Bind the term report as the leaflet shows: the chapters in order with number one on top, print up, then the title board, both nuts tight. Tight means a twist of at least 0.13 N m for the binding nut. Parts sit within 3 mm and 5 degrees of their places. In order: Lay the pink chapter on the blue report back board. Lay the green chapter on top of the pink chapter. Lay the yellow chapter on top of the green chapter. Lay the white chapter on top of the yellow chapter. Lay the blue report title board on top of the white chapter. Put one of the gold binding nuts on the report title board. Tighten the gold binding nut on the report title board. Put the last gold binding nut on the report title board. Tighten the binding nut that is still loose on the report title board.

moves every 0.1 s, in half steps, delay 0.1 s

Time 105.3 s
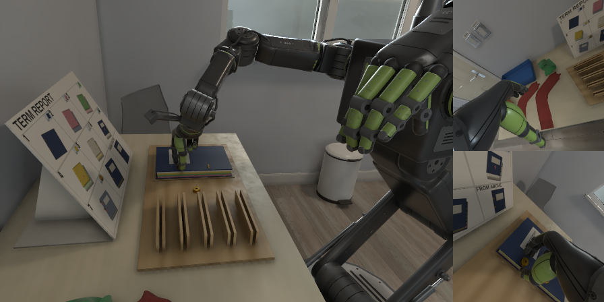C525 R473601448499600500459500591028t515525624i524569625m506568625r490540566l478539559e511524488 L548528337501600500592499539096t515512623i521394624m504394625r487393622l472396602e618530317

R502498502500384500500
R502498502500384500500
R504498501500384500500
R504500501500382500500e522506606
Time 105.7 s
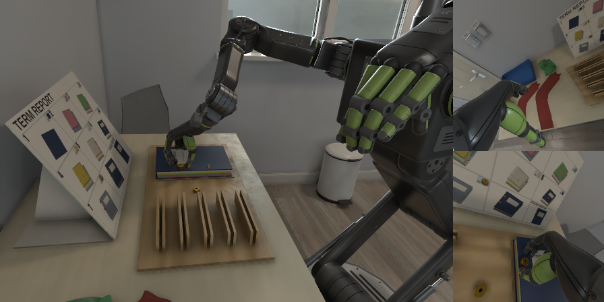C525 R473601448500600500403500526028t515525624i524569625m506568625r490540566l478539559e512518506 L548528337501600500592499539096t515512623i521394624m504394625r487393622l472396602e618530317

R502498502500390500500 Le506496499
R500498502500406500500
R500496502498416500500
R500500502498428500500
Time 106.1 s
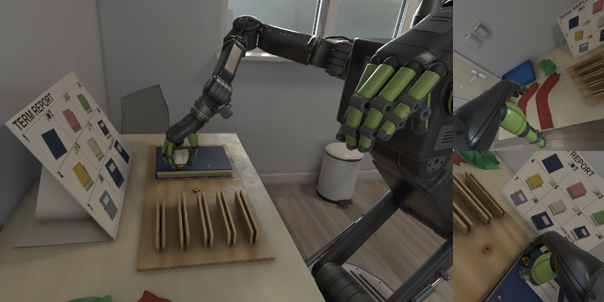C525 R474601448500600501413501451028t515525624i524569625m506568625r490540566l478539559e517518523 L548528338501600500592499539096t515512623i521394624m504394625r487393622l472396602e619529317

R498498502498442500500
R496498503500450500500e503500506
R496498503500460500500t500505500i500495500m500495500
R498498500498478500500
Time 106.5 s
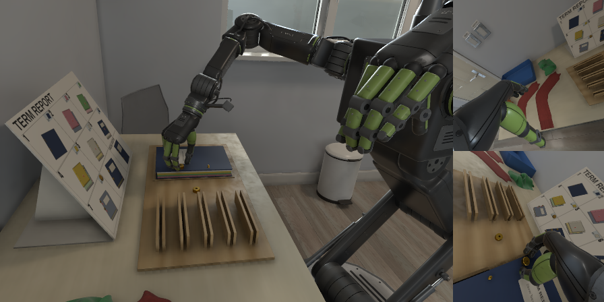C525 R473601448500600500442500419028t515525624i524568625m506568625r490540566l478539559e518516527 L548529337501600500592499539096t515512623i521394624m504394625r487393622l472396602e619529317

Rt500505500i500495500m500495500
Rt500504500i500495500m500495500
R502498502t500504500i500495500m500495500
Rt500499500i500494500m500495500
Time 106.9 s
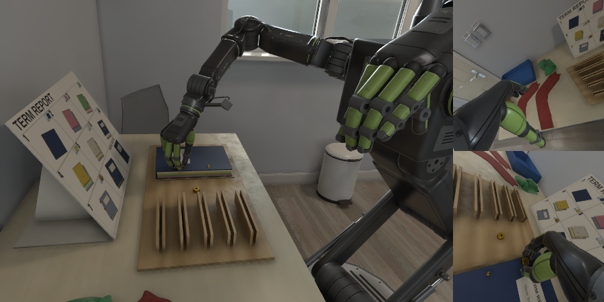C525 R473601448500600500447500415016t515531625i524561626m506562625r490540566l478539559e518518528 L548528337501600500592499539096t515512623i521394624m504394625r487393622l472396602e619529317

R502500502502508500500t500499500i500494500m500500499e500502500
R502500502502526500500t500504499i499498499m500498499e500502502
R505502503500542500500t501510498i499497498m500495498r500500498l501500499e498516502
R503500504500556500500t501515496i498494497m500492497r500500497l501500497e500532510
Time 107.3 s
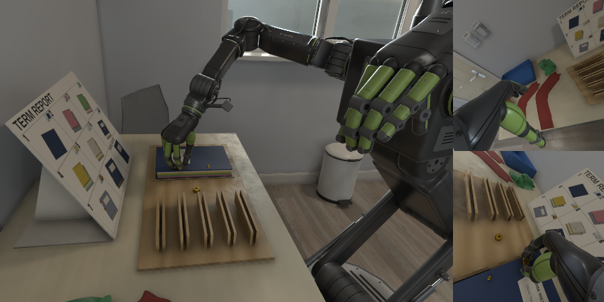C525 R473601448500600501437501423014t515531624i524559626m506562626r490540566l478539559e518518528 L548528337501600500592499539096t515512623i521394624m504394625r487393622l472396602e619529317

R502500502500572500500t501513496e494554501
R500498502498586500500t501513496m499490496r500500497l501500498
R498498502498600500500t501512496i499493498r500500497l501501498
R498500502500612500500l500500498
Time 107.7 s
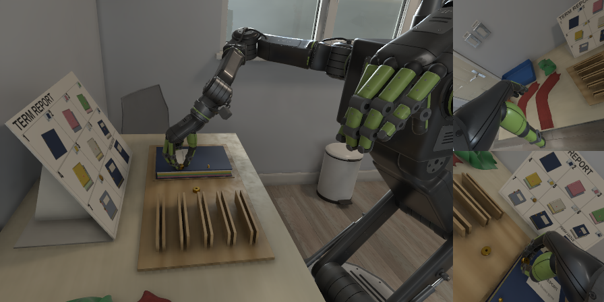C525 R473601448500600500405500468011t516534624i524559625m506562626r490540562l479540556e517527527 L548528337501600500592499539096t515512623i521394624m504394625r487393622l472396602e619529317

R501500504500618500500t500510497i499494498m500491496r500500497l500500498
R501500504500618500500t500513496l500500498
R501500506500618498500r500501497l500501498e483514397
R503500506500620498500l500501498
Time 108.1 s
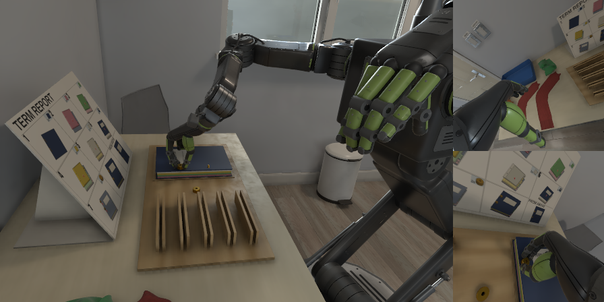C525 R473601447500600499415500552011t516533624i524557625m507561625r490540559l479540553e512530509 L548529337501600500592499539096t515512623i521394624m504394625r487393622l472396602e619529317

R503500506502618500500r500501498e498508403
R505502505502618498500e503488400 Le498502502
R503500506500618500500e509488407 Le498502500
R503498506500618500500r500501499l500501499
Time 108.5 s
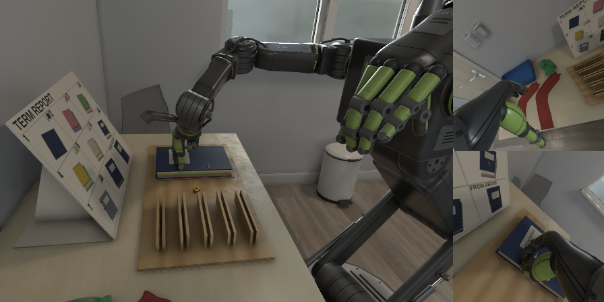C525 R473601448500600500487500599011t516533624i525558625m507560625r490541557l478541552e511530488 L548529337501600500592499539096t515512623i521394624m504394625r487393622l472396602e619529317

R503498506500604500500
R503500506498588498500t500512496i498495498m499493497
R503500504498554500500t500506498i499498499m500497499
R505500503500520500500t500499500i500501500m500501500r500499501l500499501
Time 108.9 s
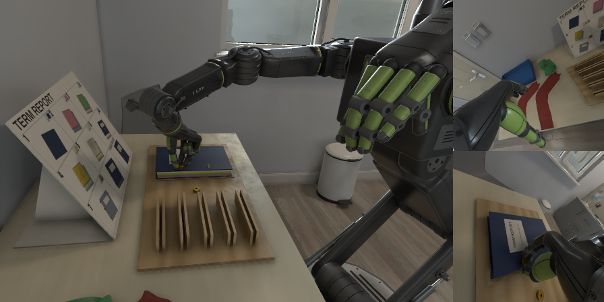C525 R473601448500600500556500583011t515532624i524557625m506559625r490542556l478542551e513535475 L548529337501600500592499539096t515512623i521394624m504394625r487393622l472396602e619529317

Rt500498500i501503500m501504500
Rt500497500i501505500m500506500
Rt499494499i500510500m500508500r500499502l501499502
R499500504m500506501r500499506l501498503
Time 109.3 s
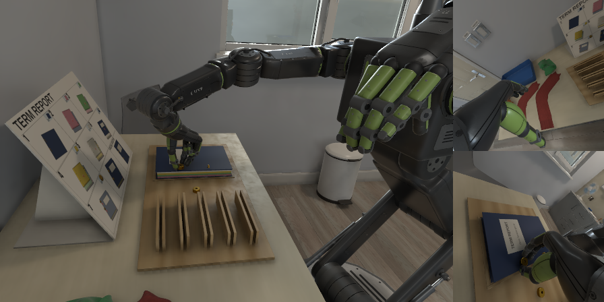C525 R473601448500600501559499581019t516528625i525562625m507564625r490541557l478541552e514536473 L548528337501600500592499539096t515512623i521394624m504394625r487393622l472396602e619529317

Rt499497500i499505501l501499505
Rt499500500i499501500
Rr500500502l500500503
Rt500501500r500500502
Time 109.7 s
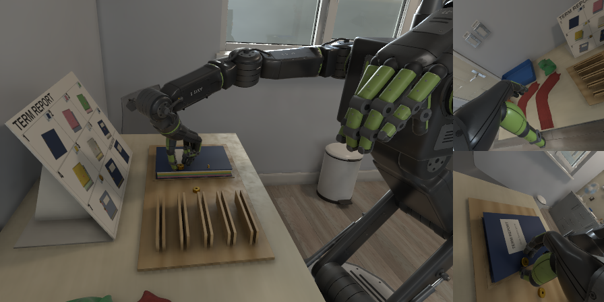C525 R473601448500600501559500581028t515525624i524568625m507568625r490540563l479539557e514536473 L548529337501600500592499539096t515512623i521394624m504394625r487393622l472396602e619529317

Rl500500502
Rr500500502
hold
R501496504500478500500
R500496502500448500500
R502496502500418500500
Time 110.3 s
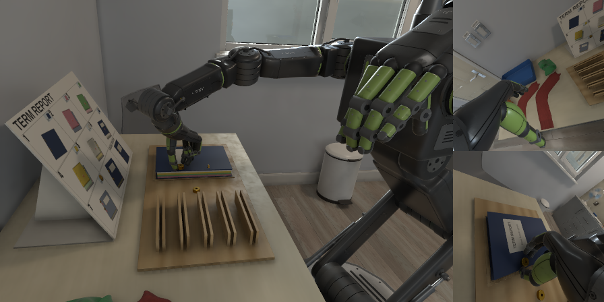C525 R473601448500600501549499587028t515525624i524568625m507568625r491540566l479539559e513535474 L548529337501600500592499539096t515512623i521394624m504394625r487393622l472396602e619529317

R502496502500396500500
R500496502500386500500e492450560
R500498502500382500500
R502498502500382500500
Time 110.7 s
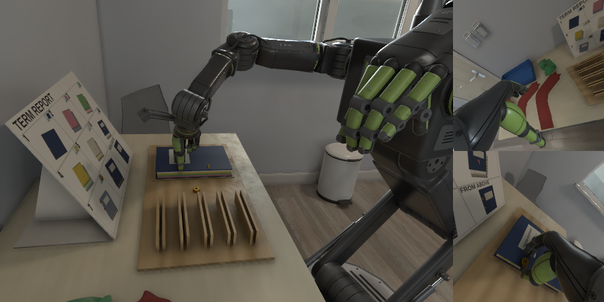C525 R473601448500600500474500596028t515525624i524568625m507568625r491540566l479539559e511527485 L548529337501600500592499539096t515512623i521394624m504394625r487393622l472396602e619529317

R504498501500382500500
R504498501500384500500
R504498501500382500500
R502498502500384500500
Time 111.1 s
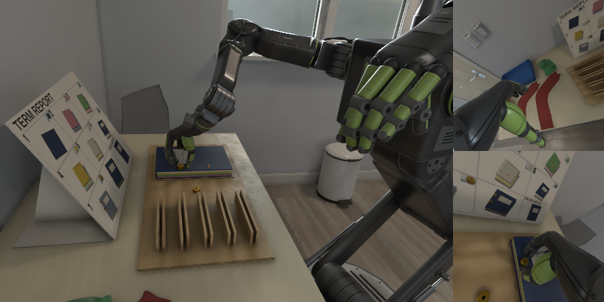C525 R473601448500600500408500540028t515525624i524568625m507568625r491540566l479539559e512520503 L548528337501600500592499539096t515512623i521394624m504394625r487393622l472396602e618530317

R502500502500384502500e524488591
R502498502500396502500
R500498502500410500500
R500498502500420498500e512482524
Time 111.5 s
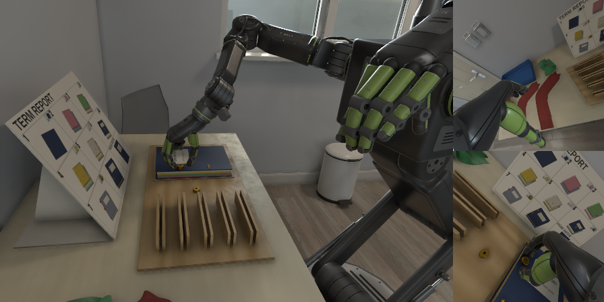C525 R474601448500600501408500460028t515525624i524568625m507568625r491540566l479539559e516517521 L548528337501600500592499539096t515512623i521394624m504394625r487393622l472396602e618530317

R498498502498432498500
R498498500498446500500
R498500500498456502500
R498498500498464502500t500504500i500496500m499495500e499518508
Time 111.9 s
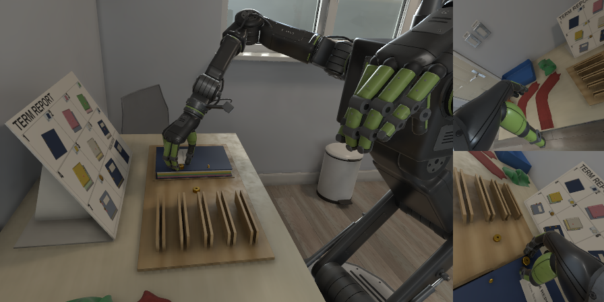C525 R474601448500600501437501423028t515525624i524568625m507568625r491540566l479539559e518513525 L548528337501600500592499539096t515512623i521394624m504394625r487393622l472396602e618529317

R500498502500480500500
Rt500504500i500496500m500494499
Rt500504500i500496500m500495499
Ri500496500m500495500
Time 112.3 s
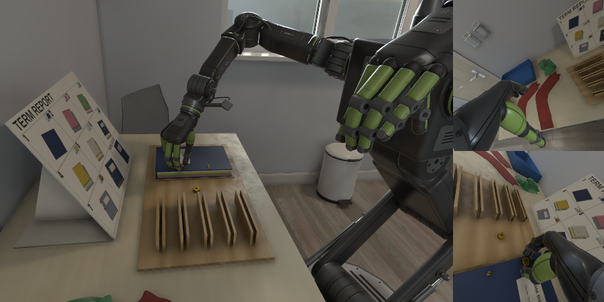C525 R473601448500600500447500415019t515529624i524564625m506563625r491540566l479539559e518515526 L548528337501600500592499539096t515512623i521394624m504394625r487393622l472396602e618530317

Rt500503500i500496500m500501500
Rt500499500i500496500m500501500
Ri500496500
R500498502500508500500t500502500i499500500m500498500e500500500
R502500502500524500500t500507499i499498499m500496499r500501499l500500499e500500500
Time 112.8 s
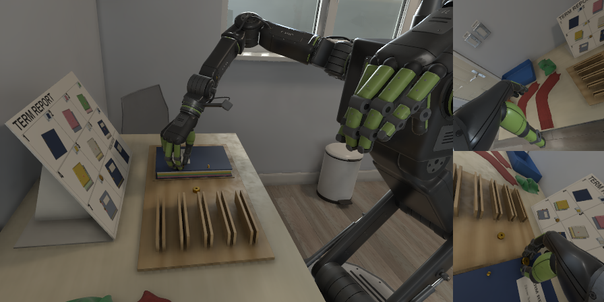C525 R473601448500600500447500415016t515530624i524559626m506563625r491540566l479539559e518515526 L548528337501600500592499539096t515512623i521394624m504394625r487393622l472396602e618530317

R502500502500538500500r500500497l500500497e501508506
R502498502500546500500t501507498i500497499m500496498l501500497e500524510
R502500502500564500500t502508498i500496499m500495498r500500497e495550509
R500500502498582500500t502509497i499495498m500494497r500500497l501501498e488556492
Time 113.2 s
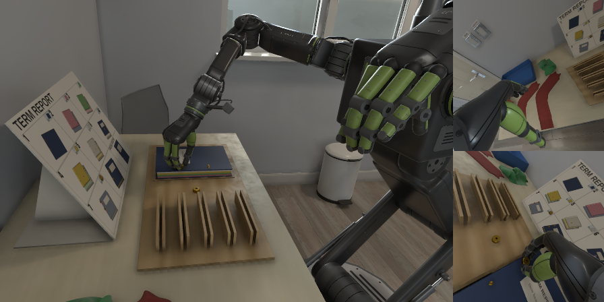C525 R473601448500600501428501431013t514533624i524560625m506562626r491540563l479539557e518518527 L548529337501600500592499539096t515512623i521394624m504394625r487393622l472396602e618530317

R498498502498596500500t502510497i499494498m499492497l500500498
R498498502500608500500t502511497r499500497l500500498
R500498502500616500500l500500498
R500498502500618500500t500511496i498494498r500501497l500501498e477508400
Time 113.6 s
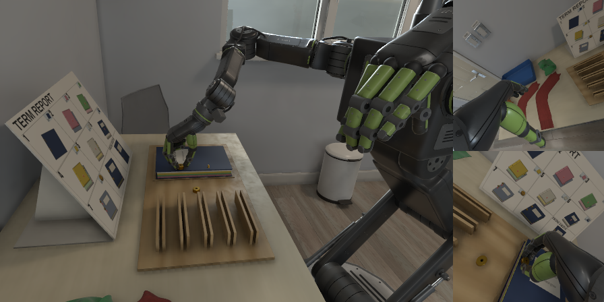C525 R473601448500600500400500493011t516534624i524559625m506561625r490540560l479540554e514526520 L548528337501600500592499539096t515512623i521394624m504394625r487393622l472396602e619529317

R501500504500618500500m500495498l500501498e482504395 Le500498502
R501500506500618500500
R501500506500620498500r500501499l500501499
R503504506500618498500t501506498i500497499m500497499e503518408 Le500502500
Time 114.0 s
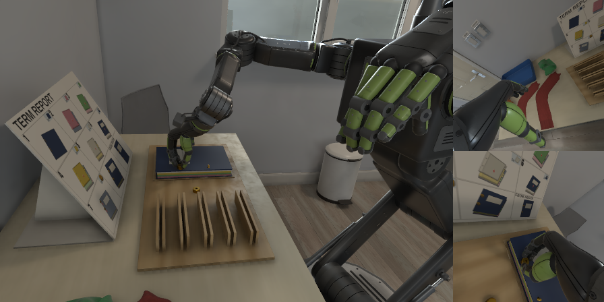C525 R473600448499600499432500573008t515536623i523558625m506559624r491541557l478541552e511528499 L548528337501600500592499539096t515512623i521394624m504394625r487393622l472396602e619529317

R503506504500618498500t501503500r499502500e509504407 Le498502500
R503506504500618498500t501504499l500500501e510510417
R503504504500610498500t501505499m500498499
R501504504500592498500t502506498i499499500m500497499
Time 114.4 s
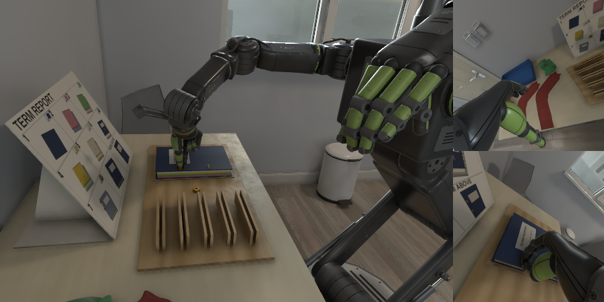C525 R473600448499600500513500599003t515539622i523555624m506558624r490542557l478542552e512530481 L548529337501600500592499539096t515512623i521394624m504394625r487393622l472396602e619529317

R501506504498564500500t502505499i499500500m500498499
R503506504498532500500t501498500i500505501m501503500r500500502l501498502
Rt501490501i501510501m501508501r500498506l500499503
R501506504t500487502i501513502m501511502r500499504l500499504
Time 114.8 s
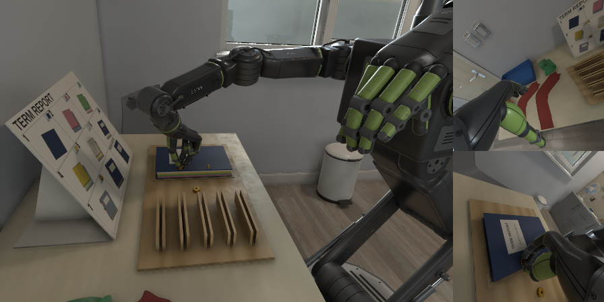C525 R473600448500600501559500581003t515538623i523555624m506558624r490543558l478541553e514535473 L548529337501600500592499539096t515512623i521394624m504394625r487393622l472396602e619529317

Rt500486502i501510501m500508501l500499503
Rt500485503r500500502l500500502
Rt500486502i500501500l501500502
Rt500497500r500500502
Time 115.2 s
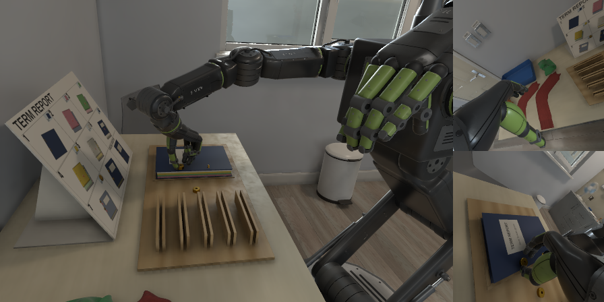C525 R473601448500600500559500580028t515526624i524568625m506568625r490541562l478540557e514536473 L548528337501600500592499539096t515512623i521394624m504394625r487393622l472396602e619529317

Rt500503500r500500502
Rl500500501
Rr500499501
Rr500499501l500499501
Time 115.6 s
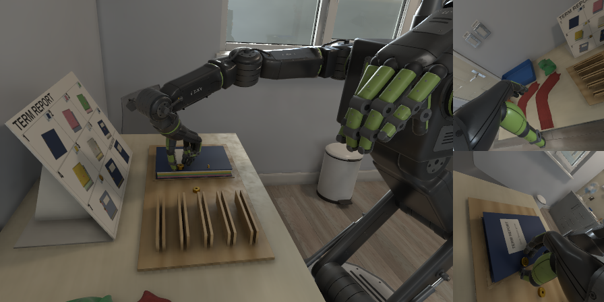C525 R473601448500600500559500581030t515524625i524568625m506569625r490541565l479540559e514536473 L548529337501600500592499539096t515512623i521394624m504394625r487393622l472396602e619529317

hold
R501496504500486500500
R502496502500456500500e495476517
R500496502500426502500
R502496502500402502500
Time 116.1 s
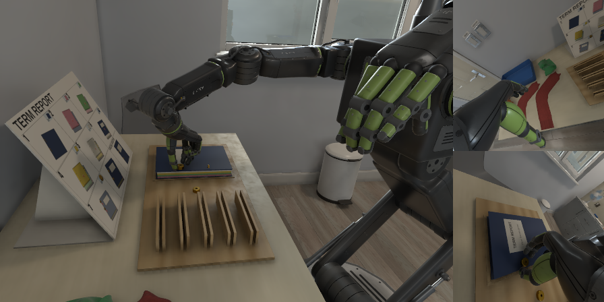C525 R473601448500600500546500589029t515525625i524568625m506569625r490540566l478539560e513533475 L548529337501600500592499539096t515512623i521394624m504394625r487393622l472396602e619529317

R502496502500388500500
R502498502502384500500
R500498502502382500500
R502498502500384500500
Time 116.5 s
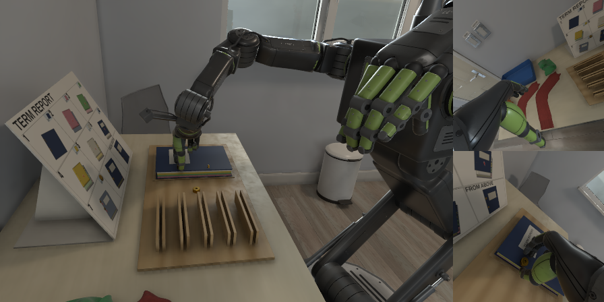C525 R473601448500600500469500595029t515525625i524568625m506569625r490540566l478539560e511524487 L548528337501600500592499539096t515512623i521394624m504394625r487393622l472396602e619529317

R504498501500384500500
R504498501500384500500
R502498502500384500500e515498603
R502500502500382500500
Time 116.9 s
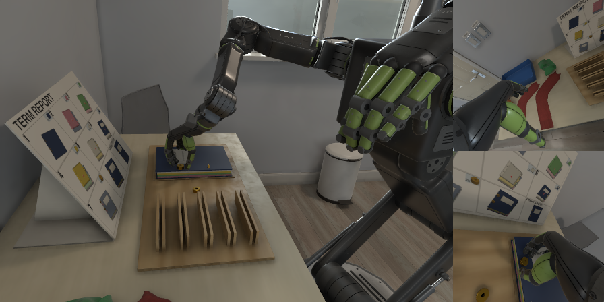C525 R473601448500600500407500536029t515525625i524568625m506569625r490540566l478539560e512518506 L548528337501600500592499539096t515512623i521394624m504394625r487393622l472396602e619529317

R502498502500390500500
R500498502500406500500
R500498502498418500500
R500498502498428500500
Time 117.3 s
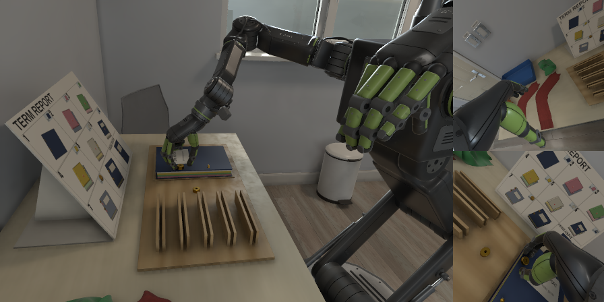C525 R474601448500600501409501458029t515525625i524568625m506569625r490540566l478539560e517518523 L548528338501600500592499539096t515512623i521394624m504394625r487393622l472396602e619529317

R498498502498442500500
R496498503500452500500
R498500502500460500500t500506500i500496500m500495500
R498498500498476502500
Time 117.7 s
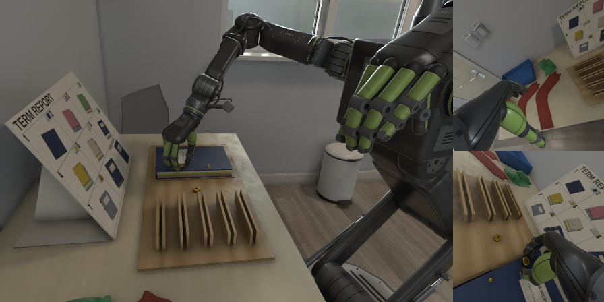C525 R474601448500600501438501421029t515525625i524568625m506569625r490540566l478539560e518516526 L548528337501600500592499539096t515512623i521394624m504394625r487393622l472396602e619529317

R500498502t500506500i500495500m500495500
Rt500505500i500495500m500495500
Rt500505500i500495500m500495500
Rt500501500i500495500m500498500
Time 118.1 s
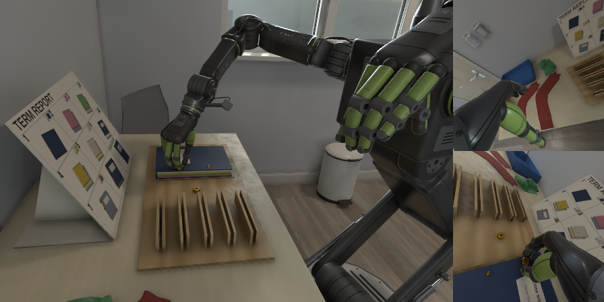C525 R473601448499600500447499415016t515531625i524563625m506563625r490540566l478539560e518517527 L548528337501600500592499539096t515512623i521394624m504394625r487393622l472396602e619529317

R502500502502506498500i500495500m500501500
R502500502502524498500t500506498i499499499m500497499e497504496
R502500502500538500500t501512497i499497499m500494498r500500498l501501498e498512502
R502500502500548500500t501516495i499495498m500491497r500500497e500526510
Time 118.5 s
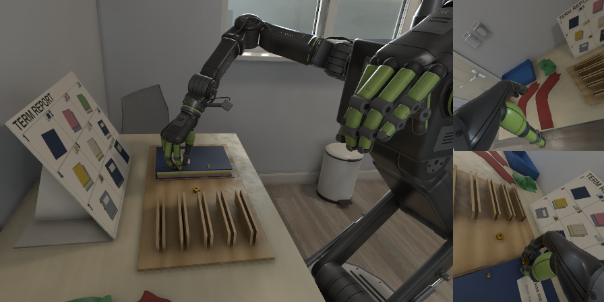C525 R473601448500600501441501419014t515532625i524559626m506562626r490540566l478539560e518517527 L548528337501600500592499539096t515512623i521394624m504394625r487393622l472396602e619529317

R502500502500564500500t502514496r500500497l501501497e495552505
R500500502498582500500t502514496i499494498m499491496r500500497e490552491
R498500502498598500500m499490496r500500497l501500498
R500500502500608500500r500500497l500500498
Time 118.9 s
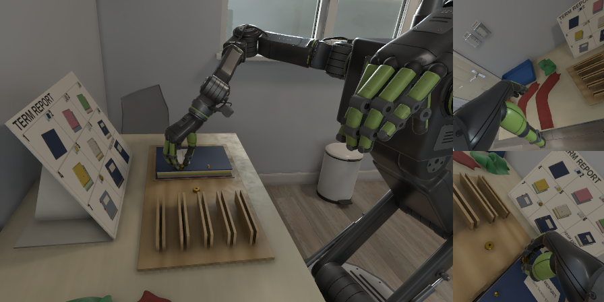C525 R473601448500600500411500455011t515535624i524559625m507562626r490540563l479540556e517525528 L548528337501600500592499539096t515512623i521394624m504394625r487393622l472396602e619529317

R498500502500614500500r500500497l500500498
R498504502500620500500t501510496i498496498m500494497l500500498
R502506502500620498500t501506498i499500500m500497499r500501498l500501498e480512392
R503506504502620498500 Le502500500
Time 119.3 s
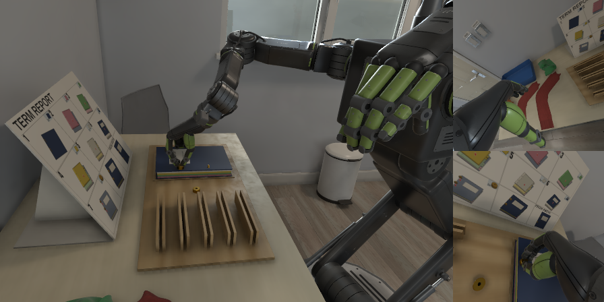C525 R473600448499600499407500536003t514539623i523555624m506559625r490540559l479540554e512529511 L548528337501600500592499539096t515512623i521394624m504394625r487393622l472396602e619529317

R503506504502618498500t502508497i500499499m500496498l500501499e496520403
R505508503499618496500t503510497i500499500m500495498r500501499l500501499e502502402 Le498506500
R503508504500620498500r500501498e508488403 Le500498502
R501506504500618498500l500500499e512508415
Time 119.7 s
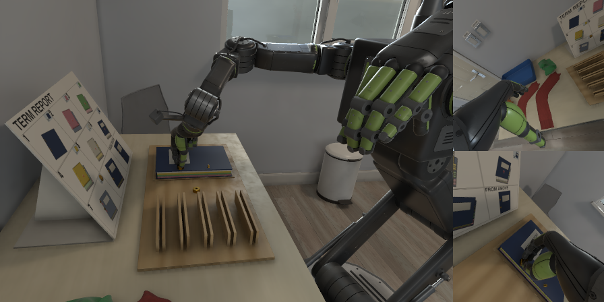C525 R473600448499600500470500595003t515539623i523556624m506559625r490541558l478541552e511530490 L548528337501600500592499539096t515512623i521394624m504394625r487393622l472396602e619529317

R503506504500610498500r500501499
R503506504498594498500
R503506504498566498500t502508497m499496498
R503506504498532498500t502500499i500505500m500501499r500500503l501499502
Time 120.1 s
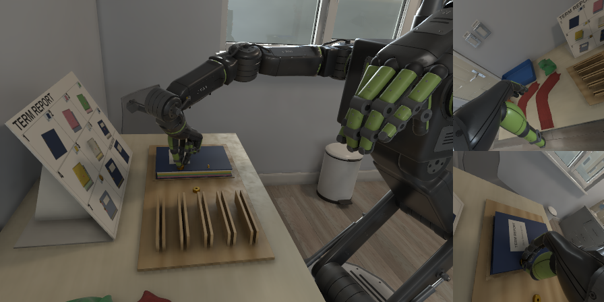C525 R473600448500600501547500588003t514539623i523555624m507558625r490542556l478541551e513534476 L548529337501600500592499539096t515512623i521394624m504394625r487393622l472396602e619529317

Rt501491501i501511501m500507500r500499504l501498505
Rt501487501i501513502m500510501r500498505l501498507
R502504502500500500500t501485502i501509501r500499503
R500504500t502485502r500500502l500500504
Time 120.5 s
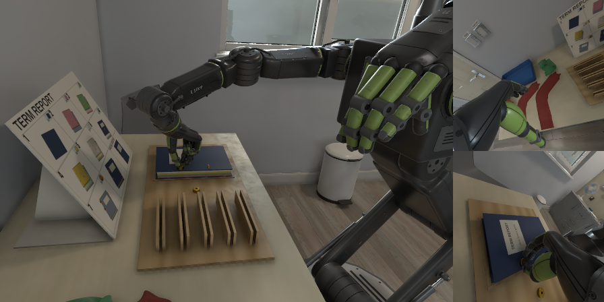C525 R473600448500600500559500581013t514536623i523564625m506564625r490541561l479539556e514536474 L548528337501600500592499539096t515512623i521394624m504394625r487393622l472396602e619529317

Rt502486502r500500502
Rt500497500
Rt499502500r500500502
Rt499504500r500500502
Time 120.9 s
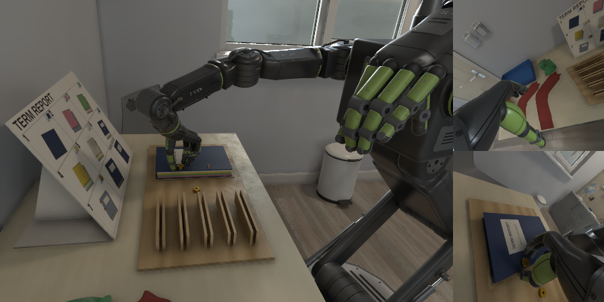C525 R473601448500600501559499581032t516521625i524568625m506568625r490541563l478539560e514536473 L547529337501600500592499539096t515512623i521394624m504394625r487393622l472396602e619529317

R503498504
Rt500502500
Rr500499501
R500498502500486500500
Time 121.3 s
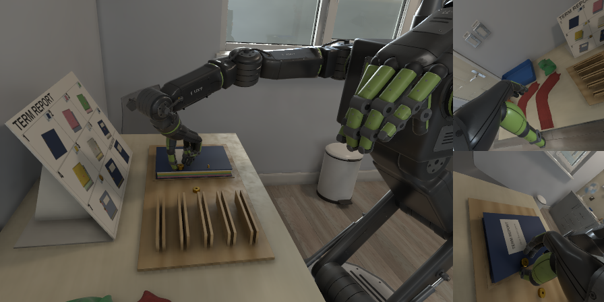C525 R473601448500600500559500581029t515525625i524568625m506568625r490541565l479539560e514536474 L548528337501600500592499539096t515512623i521394624m504394625r487393622l472396602e619529317

R500496502500456500500
R502496502500426500500
R502496502500402500500
R502496502500388500500
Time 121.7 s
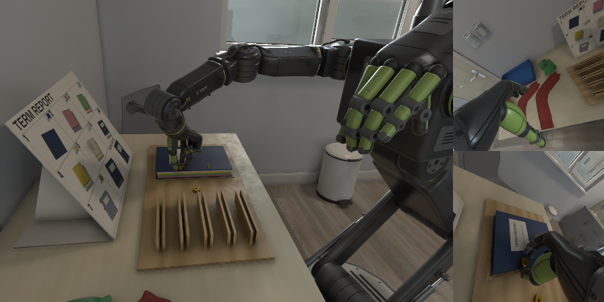C525 R473601448500600501532500595028t515525624i524568625m506568625r490540566l479539560e512533478 L548529337501600500592499539096t515512623i521394624m504394625r487393622l472396602e619529317

R502498502500384500500
R502500502500384500500
R502498502500382500500
R502498502500382500500
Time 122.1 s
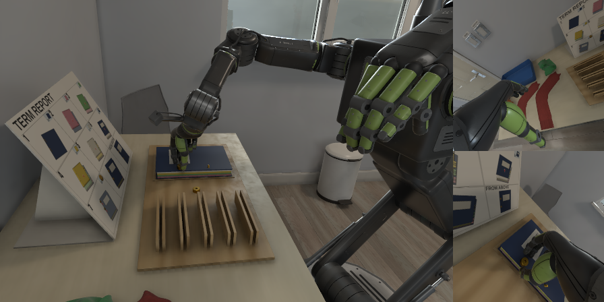C525 R473601448500600500449500586028t515525624i524568625m506568625r490540566l479539560e511524492 L548528337501600500592499539096t515512623i521394624m504394625r487393622l472396602e619529317

R502498500500382500500e511474587
R504498501500384500500
R504498501500384500500
R502498502500390502500
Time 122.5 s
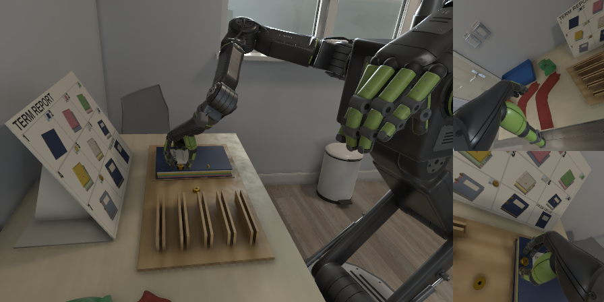C525 R473601448500600500401500515028t515525624i524568625m506568625r490540566l479539560e513518512 L548528337501600500592499539096t515512623i521394624m504394625r487393622l472396602e619529317

R500498502498406502500e520494558
R500500502500418500500e515478530
R500498502500430498500
R498498502498444498500
